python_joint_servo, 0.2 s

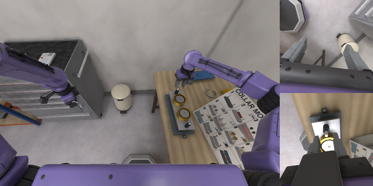R joints 93 47 79 85 -58 -97 62, 568 -259 966, 0 0 -100, 9 -100 0, 34. L joints 152 8 -14 119 8 -36 -65, 423 350 982, 0 0 -100, 86 51 0, 92. Torso joints 808. Base. Head 0 55. Camera 122 0 1513, 57 0 -82, 0 -100 0
right.servo_j([1.615, 0.820, 1.374, 1.489, -1.016, -1.691, 1.087])
right.gripper.move(0.034)
left.servo_j([2.647, 0.147, -0.247, 2.081, 0.142, -0.632, -1.141])
left.gripper.move(0.092)
torso.move(0.808)
base.move(0.000, 0.000, 0.000)
head.move(0.000, 0.959)

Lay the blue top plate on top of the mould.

right.servo_j([1.644, 0.821, 1.374, 1.491, -0.982, -1.725, 1.101])
left.servo_j([2.645, 0.149, -0.246, 2.080, 0.141, -0.631, -1.142])
